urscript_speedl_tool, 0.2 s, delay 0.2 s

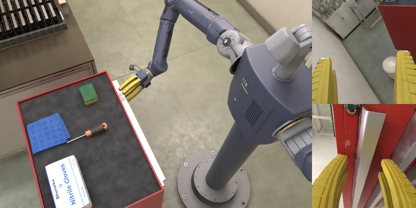R -151 1178 785, -74 19 -65, 15 98 12, 63. L 421 890 -56, -92 39 -10, 9 43 90, 110. Camera 2095, 1 85 53, 100 -1 0

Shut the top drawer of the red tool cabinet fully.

speedl(in_tool([-0.042, 0.030, -0.143, -0.01, -0.02, -0.01]), a=5) # right
rq_move(16) # right
speedl(in_tool([0.000, 0.000, 0.001, 0.00, 0.00, 0.00]), a=5) # left
rq_move(0) # left
